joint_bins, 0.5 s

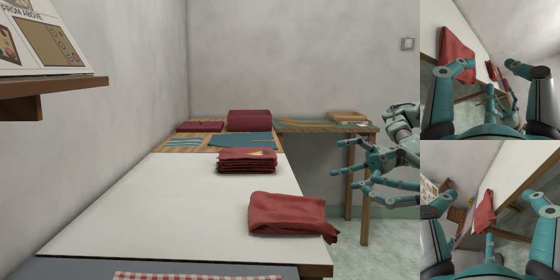R joints 65 54 -100 135 -2 -85 -58, 534 -174 81, 97 22 -14, -13 -3 -99, 123, tips 0 -70 146, 60 35 147, -60 35 147. L joints 60 53 -85 129 -19 -52 -65, 546 103 139, 85 -53 3, 2 9 100, 60, tips 0 38 147, 33 -19 147, -33 -19 147. Torso joints 237. Base. Camera 819 861 368, 10 -98 -20, -100 -9 -2

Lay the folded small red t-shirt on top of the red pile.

128 128 128 128 128 128 128 221 128 128 128 128 128 128 128 128 128 110 129 133 141 162 68 121 108 128 128 128 128 128 128 128 128 128 128 128 128 128
